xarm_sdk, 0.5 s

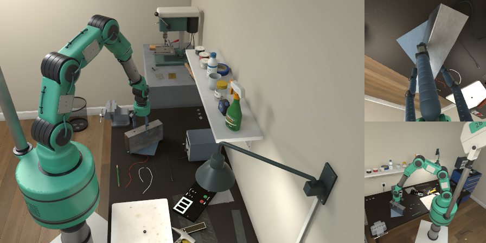R 651 61 132, 0 0 -100, 68 -73 0, 80. Camera -526 -1082 1473, 64 46 -62, 60 -80 3
arm.set_servo_cartesian([651.0, 61.0, 131.5, -179.9, 0.1, 42.8])
arm.set_gripper_position(532)

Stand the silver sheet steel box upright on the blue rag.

arm.set_servo_cartesian([650.6, 60.4, 118.6, -179.9, 0.0, 42.8])
arm.set_gripper_position(469)
